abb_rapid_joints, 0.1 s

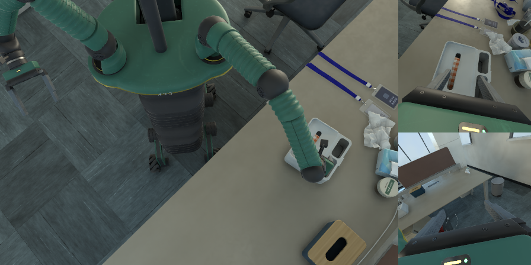R joints 94 14 -3 131 52 80 37, 238 -432 358, 81 30 -50, 30 -95 -9, 110. L joints 30 68 5 60 140 -71 130, 453 566 140, -42 39 -82, 67 74 1, 79. Torso joints 680. Base. Camera 751 133 1432, -31 -2 -95, 9 99 -5
T_ROB_R: MoveAbsJ [94.1,14.0,-2.8,131.0,52.3,79.9,36.7], vmax, fine, tool0;
T_ROB_R: g_MoveTo 110.0;
T_ROB_L: MoveAbsJ [30.5,67.6,5.1,59.8,140.0,-71.3,129.6], vmax, fine, tool0;
T_ROB_L: g_MoveTo 79.0;
Set_torso [679.5];
Set_base [0.0,0.0,0.0];

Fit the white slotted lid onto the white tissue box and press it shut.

T_ROB_L: MoveAbsJ [29.1,59.3,5.7,69.8,140.4,-71.5,132.4], vmax, fine, tool0;
Set_base [0.0,-0.1,0.0];
